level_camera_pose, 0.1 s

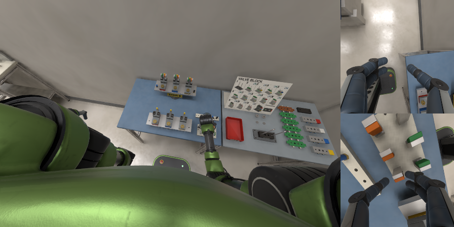R 266 896 336, 0 100 0, -50 0 -86, 34, tips 0 -26 146, 12 25 147, -12 25 147. L -520 625 246, -21 97 16, 37 -7 93, 41, tips 0 30 145, 12 -29 146, -12 -29 147. Base. Camera 962, 0 90 44, 100 0 0
R566724334500600500450500414034t500500500i500500500m500500500 L370656311479597516537493593041t500500500i500500500m500500500 B500500500

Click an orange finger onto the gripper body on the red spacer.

R567726334500600500450500414034 L370656312479597516537493593041
